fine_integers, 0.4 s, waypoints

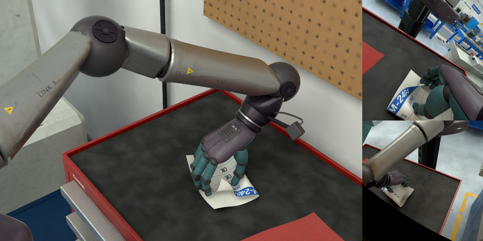R 405 -374 17, -4 2 -100, -53 85 4, 49, tips 15 16 124, 21 79 125, 4 80 125, -12 77 122, -28 79 110. Camera -317 -375 720, 79 9 -60, 12 -99 1
40496,-37424,1707,8598,-29873,-481,4879,1489,1579,12431,2086,7915,12519,427,8001,12521,-1245,7709,12193,-2797,7949,10972

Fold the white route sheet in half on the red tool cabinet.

40405,-37214,1715,8964,-30497,2645,5405,1540,1236,12428,2084,8107,12519,427,8097,12522,-1244,8201,12194,-2793,8401,10967
